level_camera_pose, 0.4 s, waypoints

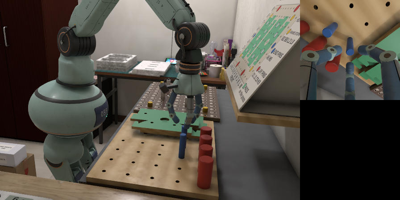R 118 320 758, 0 100 0, -7 0 100, 36, tips 0 -26 147, 22 13 147, -22 13 147. Base. Camera 1311, 1 32 95, 100 -3 0
R529580440500600500493500600036t500500500i500500500m500500500 B500500500

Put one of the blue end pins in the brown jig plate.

R530587440500600500493500600036
